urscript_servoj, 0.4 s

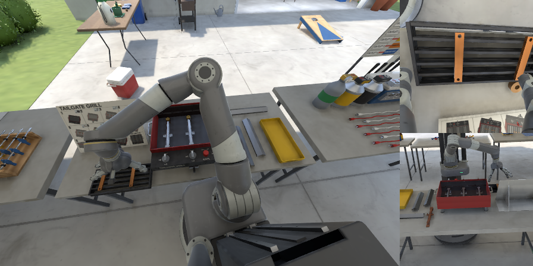R joints 3 54 82 116 -84 71 4, 324 438 124, 3 17 -99, 12 98 17, 152, tips 0 -93 176, 30 125 157, 0 90 178, -30 122 159. Torso joints 654. Base. Head -15 55. Camera 10 138 773, 55 -15 -82, -26 -97 0
servoj([0.0529, 0.9510, 1.4287, 2.0303, -1.4616, 1.2327, 0.0779])
rq_move(0)
set_thumb([0.000, -0.093, 0.176])
set_index([0.030, 0.125, 0.157])
set_middle([0.000, 0.090, 0.178])
set_ring([-0.030, 0.122, 0.159])
set_torso([0.654])
set_base([0.000, 0.000, 0.0000])
set_head([-0.2626, 0.9597])

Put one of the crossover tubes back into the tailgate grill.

servoj([0.0408, 0.9745, 1.3952, 2.0457, -1.4945, 1.2029, 0.1113])
rq_move(37)
set_thumb([0.000, -0.077, 0.176])
set_middle([0.000, 0.074, 0.178])
set_ring([-0.030, 0.124, 0.157])
set_base([0.000, 0.000, -0.0006])
set_head([-0.2654, 0.9593])
